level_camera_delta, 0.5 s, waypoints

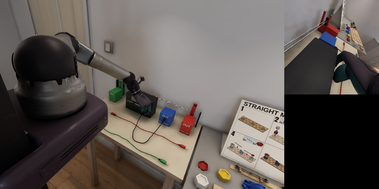R 69 528 724, 7 99 9, 82 0 -58, 7, tips 13 36 124, 22 57 125, 5 58 125, -10 43 56, -22 42 51. Base. Camera 582, 5 49 87, 100 -10 0

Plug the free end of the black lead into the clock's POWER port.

R502500505501500499493t505523491i498486494m500490495r500500500l500500500 B500500500
